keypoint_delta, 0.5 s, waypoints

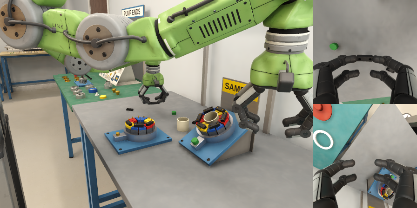R 210 181 399, 5 99 12, -93 1 36, 40, tips 18 -28 131, 18 28 131, -18 27 130, -18 -27 130. L -18 327 1033, -2 99 14, -98 1 -19, 30, tips 19 22 131, 18 -23 130, -18 -20 129, -18 20 129. Base. Camera 1263, 0 31 95, 100 1 0

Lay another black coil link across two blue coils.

R500500500496500501504500498t500500500i500500500m500500500r500500500 L470457377518499509488500492t500495498i500507497m500503499r500497499
